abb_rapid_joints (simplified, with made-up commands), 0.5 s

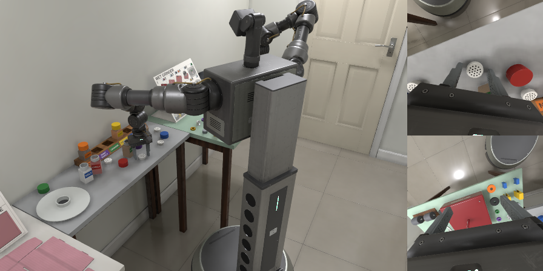R joints -35 130 32 137 -59 14 145, 371 -369 262, 0 0 -100, -31 95 0, 110. L joints 87 44 -119 106 -60 -11 142, 455 326 22, 0 0 -100, 14 99 0, 56. Torso joints 752. Base. Camera -904 927 996, 70 -51 -51, -59 -81 0
T_ROB_R: MoveAbsJ [-35.1,129.9,32.0,136.8,-59.5,14.3,145.4], v10, fine, tool0;
T_ROB_R: g_MoveTo 110.0;
T_ROB_L: MoveAbsJ [86.7,44.0,-119.3,106.5,-60.0,-10.8,142.2], v10, fine, tool0;
T_ROB_L: g_MoveTo 56.3;
Set_torso [752.1];
Set_base [0.0,0.0,0.0];

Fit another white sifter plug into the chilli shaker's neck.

T_ROB_R: MoveAbsJ [-35.0,129.9,32.0,136.8,-59.5,14.3,145.4], v10, fine, tool0;
T_ROB_L: MoveAbsJ [87.4,44.7,-119.2,106.9,-60.4,-10.4,141.9], v10, fine, tool0;
T_ROB_L: g_MoveTo 22.2;
